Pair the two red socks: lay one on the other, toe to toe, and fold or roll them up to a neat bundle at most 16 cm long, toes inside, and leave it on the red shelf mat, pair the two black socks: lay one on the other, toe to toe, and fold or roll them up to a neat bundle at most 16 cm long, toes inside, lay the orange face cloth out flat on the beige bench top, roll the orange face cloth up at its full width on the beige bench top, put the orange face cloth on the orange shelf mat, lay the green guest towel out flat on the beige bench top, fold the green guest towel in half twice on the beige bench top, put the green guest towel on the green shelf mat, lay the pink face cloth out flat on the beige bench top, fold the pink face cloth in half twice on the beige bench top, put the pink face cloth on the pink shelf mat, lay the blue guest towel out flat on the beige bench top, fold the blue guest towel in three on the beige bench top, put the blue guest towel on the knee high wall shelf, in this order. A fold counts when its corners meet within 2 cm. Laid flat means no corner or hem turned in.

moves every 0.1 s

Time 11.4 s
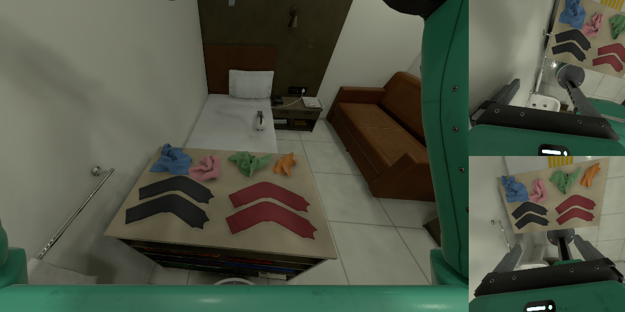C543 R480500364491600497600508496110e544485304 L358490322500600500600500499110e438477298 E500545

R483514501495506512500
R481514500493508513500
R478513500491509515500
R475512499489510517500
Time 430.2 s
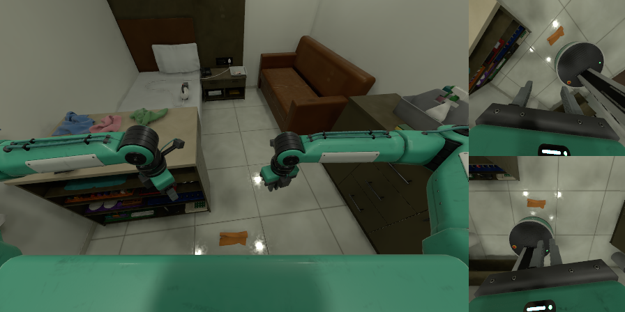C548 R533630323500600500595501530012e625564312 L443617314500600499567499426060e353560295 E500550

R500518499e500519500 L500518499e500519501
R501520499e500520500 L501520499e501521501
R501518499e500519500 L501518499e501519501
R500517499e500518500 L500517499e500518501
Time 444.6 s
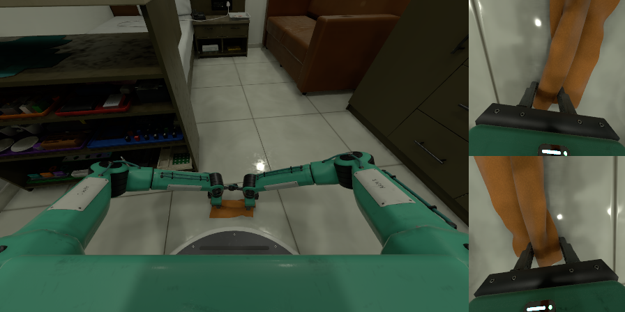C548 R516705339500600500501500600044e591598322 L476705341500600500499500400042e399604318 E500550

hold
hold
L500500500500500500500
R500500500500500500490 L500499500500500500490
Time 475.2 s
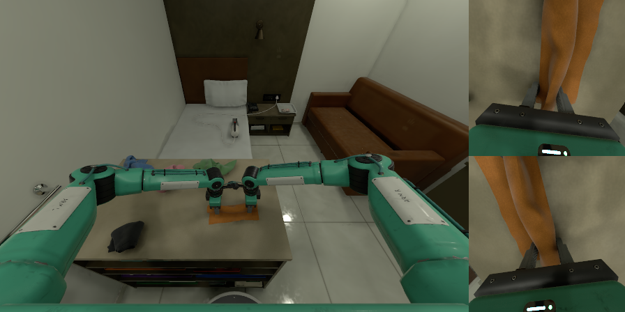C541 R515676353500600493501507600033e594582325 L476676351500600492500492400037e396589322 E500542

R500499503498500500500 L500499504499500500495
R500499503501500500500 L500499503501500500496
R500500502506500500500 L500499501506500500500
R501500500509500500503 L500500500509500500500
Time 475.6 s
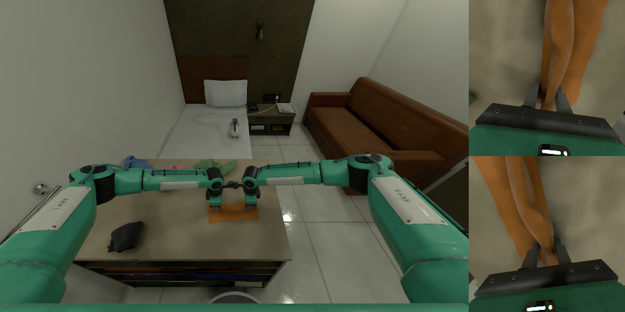C541 R515677354500600497500503600035e593582325 L477677353500600497500497400033e396589322 E500542

R501500499510500500500 L500500499510500500500
R500500500507500500506 L500500500508500500508
R500500502 L500500502504500500500
R500500503501500500507 L500501503501500500507
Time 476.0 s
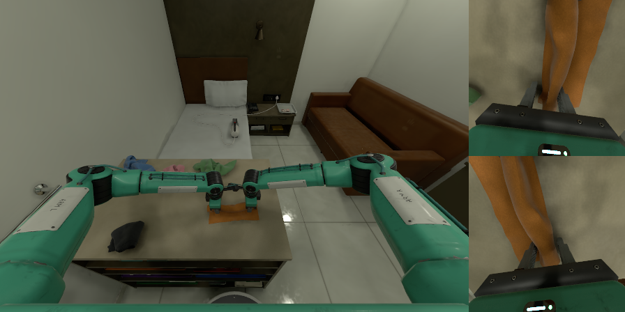C540 R516677356500600505500495600049e595581325 L477676354500600506500506400047e394589322 E500542

R500500503 L500501504
R500500503500500500506 L499501504499500500506
R500500503 L499501504
R500500502 L500501502
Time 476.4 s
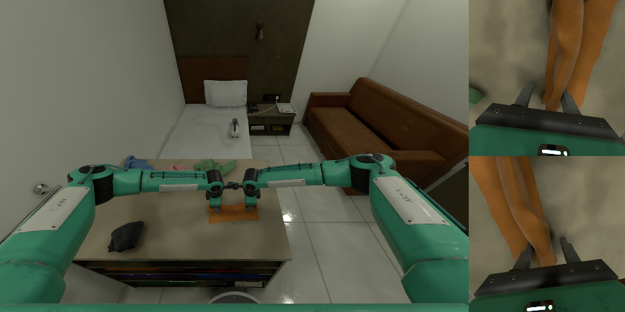C540 R515676357500600505501495600055e594581326 L477677355500600505499505400054e395589322 E500542

R500500501500500500500 L500501501
R500497500 L500498500
R500491499499500500500e500493502 L499492499500500500500
R500486499 L499487499499500500504
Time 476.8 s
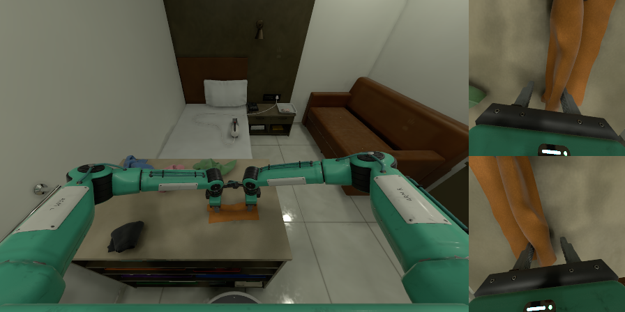C541 R515675357500600504501496600055e594580326 L476675355500600504499504400054e395588322 E500542

R500485499498500500500 L500484499498500500500e501490503
R500485498 L501484499498500500497
R501485499498500500500 L501484499498500500500
R500488498498500500500 L500489498498500500500
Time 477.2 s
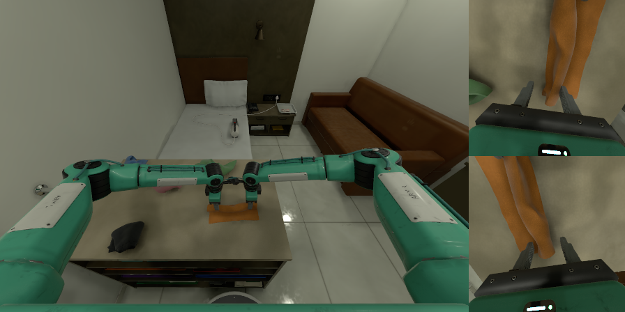C540 R516669357500600501501499600055e595577326 L477669355500600501500501400055e394585323 E500542

hold
hold
hold
L500499499
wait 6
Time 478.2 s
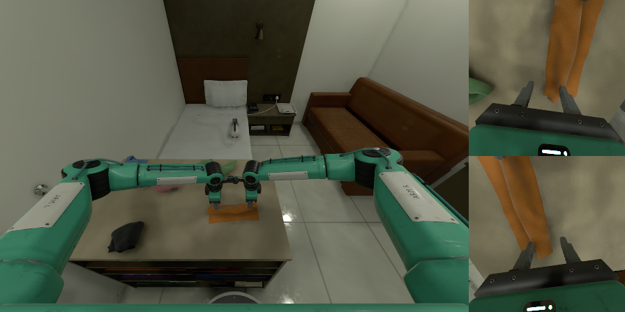C541 R515668357500600500501500600055e595576326 L477668355500600500499500400055e394584323 E500542

R503500496500500500484 L498500489500500500477
R506502494 L496501480
R505506495 L497506484
R501509497 L499510493
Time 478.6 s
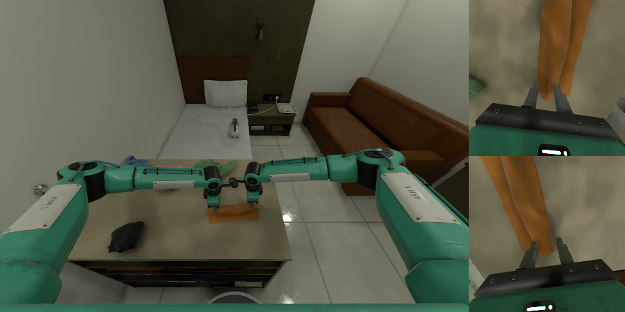C541 R517669355500600500501500600039e597577325 L476669350500600501499501400032e392585321 E500542

R500512499 L500512499
R500512499 L500512500
R501512499 L500512499
R500511499500500500493 L500511498500500500495
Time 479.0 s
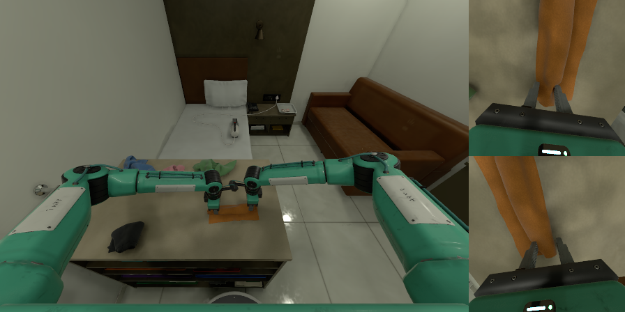C541 R517675355500600500501500600039e596580325 L475675350500600500499500400032e393588320 E500542

R500507497 L500507497
R500502496499500500490 L500502497499500500490
R500501495499500500490 L500500496498500500500
R500502495499500500497 L500501496498500500497
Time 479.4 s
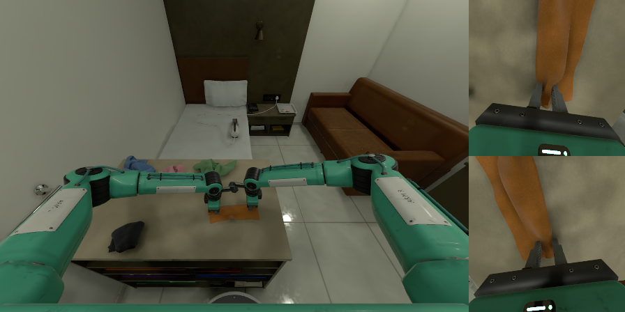C540 R517677355500600499500501600023e595582325 L475677349500600499499499400020e393589321 E500542

R501501495 L500501496
R501501495499500500494 L500501496499500501497
R501501496498500500500
R501502496498500500495 L500501497499500500495
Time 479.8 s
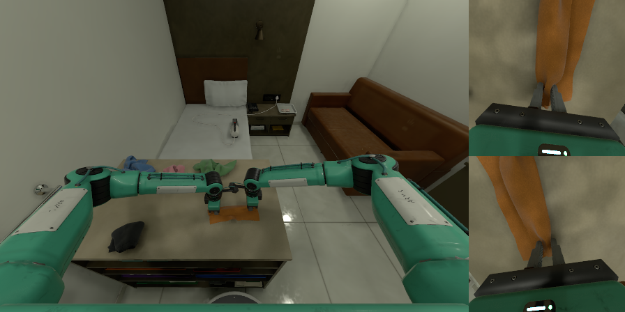C540 R517676353500600498500502600018e596582325 L476676348500600498499498400017e393589321 E500542

R500501496 L499501497
R500501495500500500492 L499501497499500500494
R501501495500500500492 L500500496500500500500
R501501495501500500500 L500500495502500501494
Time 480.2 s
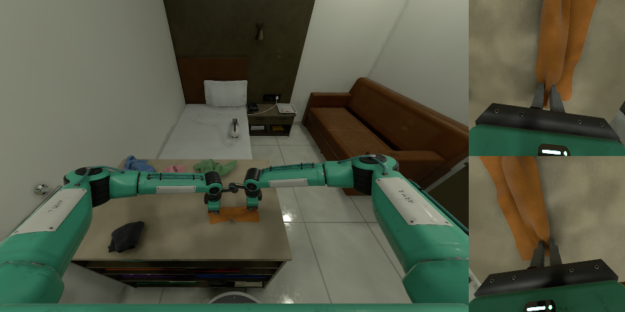C540 R517676352500600497500503600011e596582325 L476676348500600497499497400012e393589320 E500542

R501500495502500500500 L499500495
R502499495503500500500 L499499496503500500500
R502498495508500499500e503495501 L499495497509500500500e495495500
R501496495514500499496 L499492497514500500500e494494500
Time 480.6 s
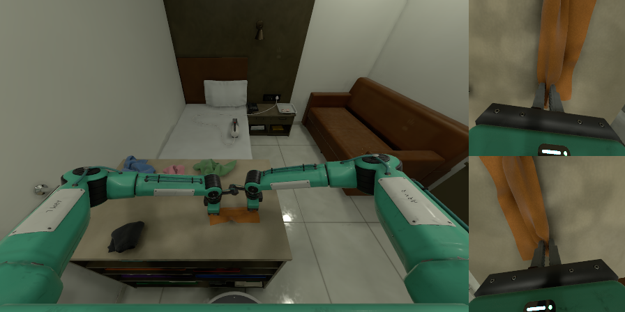C540 R517675351500600504500496600009e597580324 L476675346500600505499505400007e391588320 E500542

R500495496517500500500 L499489498516499500500
R501495496517500500500 L499489498517499500500
R501494497517500500500 L500489498517500500497
R500494497517500500500 L500490498517500500500
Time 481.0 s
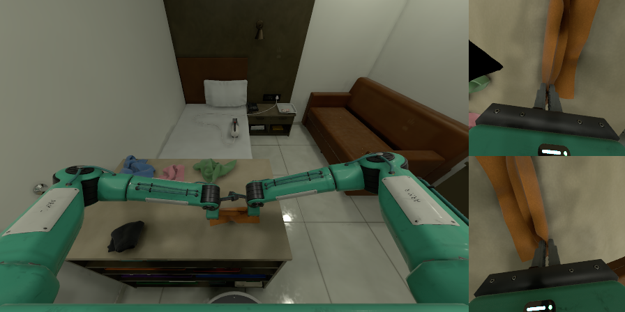C540 R517672350500596529500471596007e600579324 L475670346500596529500529404005e388587319 E500542

R500496496516500500500 L500494497515500500500
R500498494514500500500 L500499496514500501500
R500499494513500500500e497508499 L501501496513500501500
R500500494512500500500 L501501495512500500508
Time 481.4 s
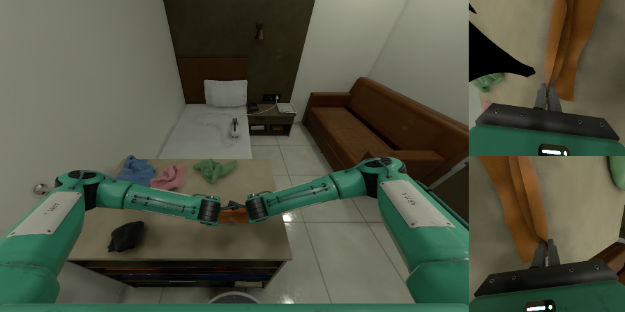C540 R517671348500587549500451587007e600583323 L475669345500587549499549413005e388590318 E500542

R500499494512500500500 L500501495512500500500
R501500493513500499500 L499501495513500500506e503509497
R500501493513500500500 L500503496513500500500
R500502494513500500500 L500505496513500500500
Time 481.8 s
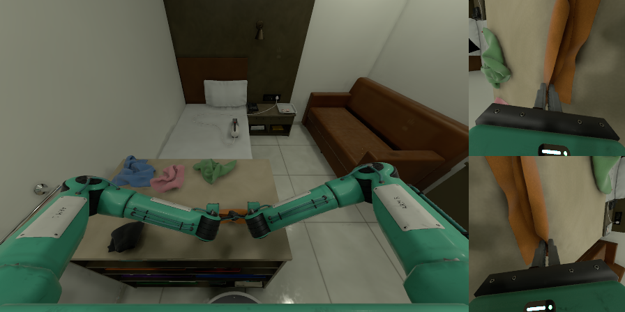C540 R517672346500577564500436577006e599588321 L475671343500577564500564423006e389595316 E500542

R500502495513500500500 L500506496513500500500
R499501495512500500500 L499506496512500500500
R499500496508500500500 L500503497508500500500
hold
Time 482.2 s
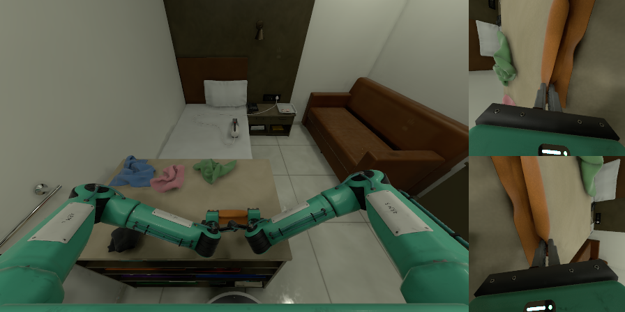C540 R517673344500566575501425566006e597594320 L475673342500565576500576435006e391601314 E500542

hold
hold
hold
R501500497 L500500497
R501500494 L500500495
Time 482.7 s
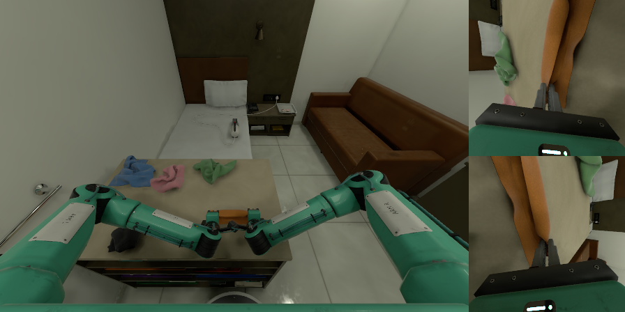C540 R517673344500565576500424565006e597594320 L475673342500565576500576435006e391601314 E500542

R501500492e498500501 L500500494
R500500492499500500503 L500500494499500500514
R500500494494500500500 L500500495494500500503
R500500497490500500504 L500500497490500500500
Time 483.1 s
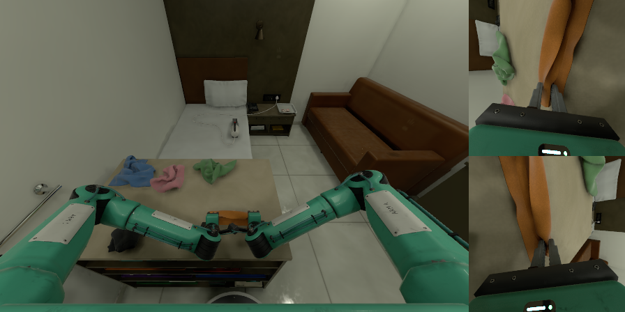C540 R517673341500568573500427568009e597594320 L475673340500568573500573432010e391601314 E500542

R500499498488500500500 L500499498488500500500e497487505
R500500498487500500504 L500499498487500500510
R500500498486500500500 L500499498486500500500
R500500497485500500505 L500500497485500500507
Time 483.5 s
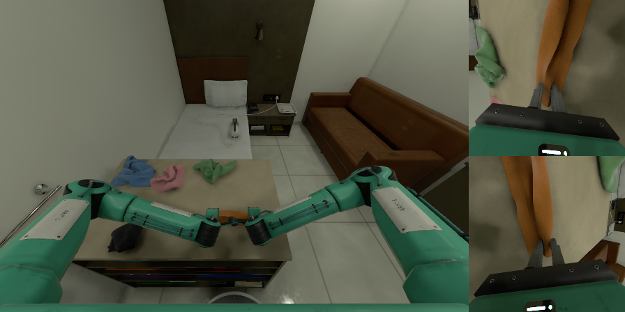C540 R517673341500579561500439579017e599589321 L475673339500579561500561421018e389597315 E500542

R500499496485500500500 L500499497485500500500
R500499496485500500507 L500500496485500500507
R500499495484500500500e501486504 L500500496484500500500
R500499495483500500507 L500499495483500500507
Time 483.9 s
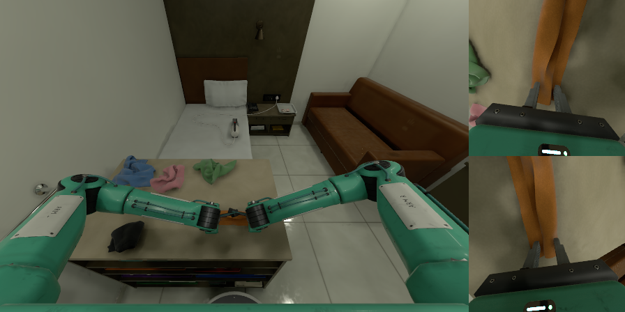C540 R517673339500592539500461592029e601584322 L475674338500592539500539408030e388592317 E500542

R500499495483500500500 L500498494483500500500
R500499495483500500503 L500499495483500500500e502489506
R500498496484500500500 L500499496484500500500
R500498497485500500503 L500498497485500500506
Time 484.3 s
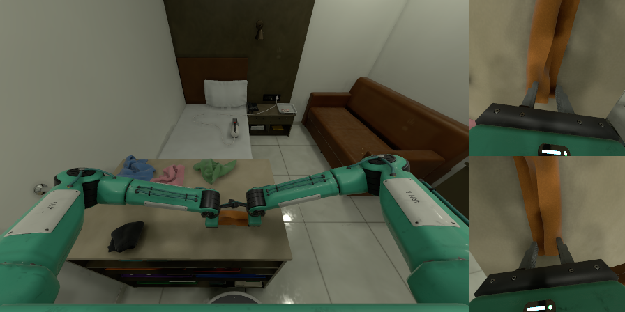C540 R517673337500598517501483598039e601580323 L475673336500598518500518402037e388588319 E500542

R500499497486500500500 L500498497486500500500
R500499497487500500500 L500499497487500500500
R500500498492500500500 L500501498492500500500
R500501498
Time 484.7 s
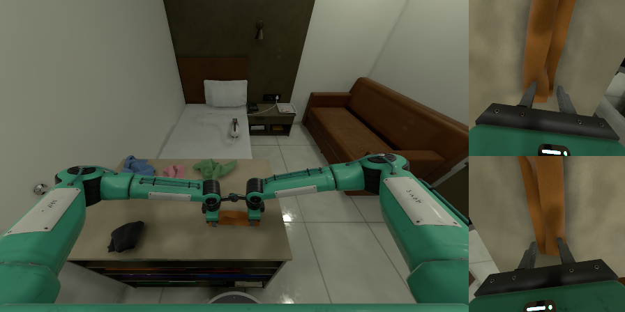C541 R517673337500600497501503600042e600580323 L475673335500600497500497400043e389587319 E500542

R500496498 L500496498
R500490499500500500518 L500488498500500500517
R500483498e502489502 L500482498
R501479499 L500480499
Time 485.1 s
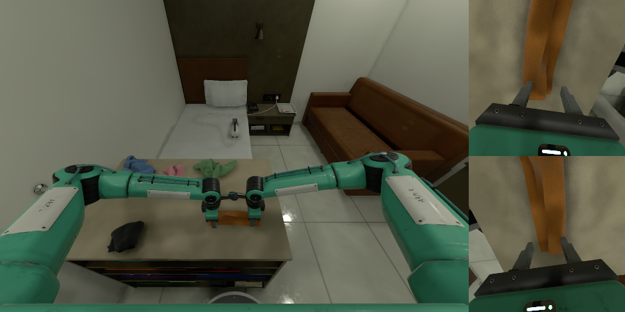C540 R517669336500600497501503600060e601577324 L475669335500600497500497400060e389586320 E500542

R501486510 L500486510
R500495520 L499494521
R500499516 L499499516
hold
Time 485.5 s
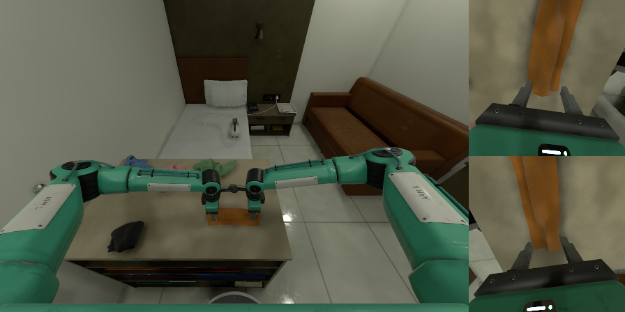C540 R517666342500600497501503600060e601575324 L475666341500600497500497400060e389583321 E500542

R500499499 L500499499
hold
hold
hold
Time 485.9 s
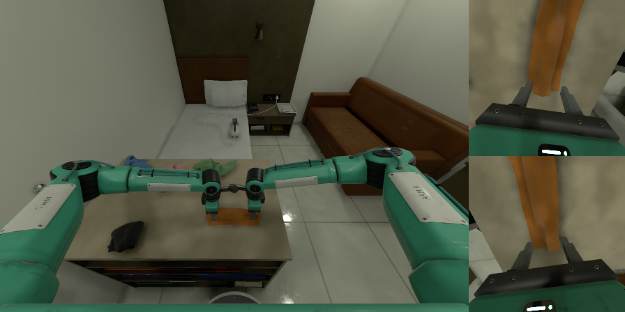C540 R517665342500600497501503600060e601575324 L475666341500600497500497400060e389583321 E500542

R498504491505500500471 L502504492506500500472
R495508481511500500460 L504507485511500500460e500503499
R494509476513500500460 L505508481513500500460
R495507479512500500472 L505508483512500500466
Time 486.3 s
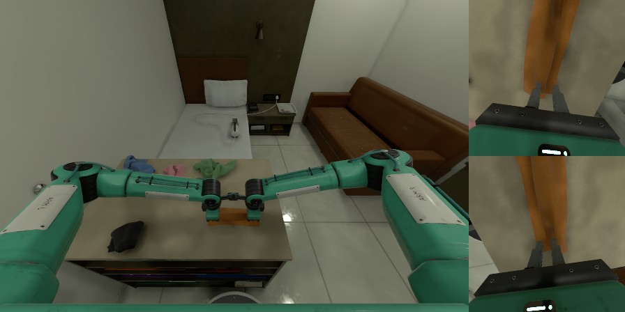C540 R515668336500600509501491600010e600577324 L476668336500600510500510400016e389585320 E500542

R497509488508500500500 L503510489507500500500
R499510496e495505501 L502510496
R500510499 L501510500
R500509500 L500510499
